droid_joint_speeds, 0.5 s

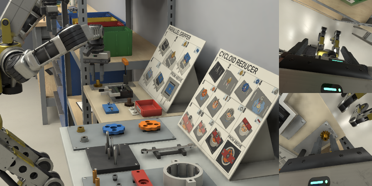R joints 131 43 -117 112 -62 83 4, 387 -173 43, 0 0 -100, -83 55 0, 26. L joints 127 33 -68 107 138 -115 92, 255 114 224, 0 0 -100, 0 -100 0, 110. Torso joints 239. Base. Camera -194 -2085 584, 36 89 -29, 92 -38 -1

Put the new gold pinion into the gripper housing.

[-0.04, 0.01, -0.02, 0.03, -0.05, -0.04, 0.01, 0.76, 0.00, 0.00, 0.00, 0.00, 0.00, 0.00, 0.00, 0.00, 0.000, 0.000, 0.000, 0.000]
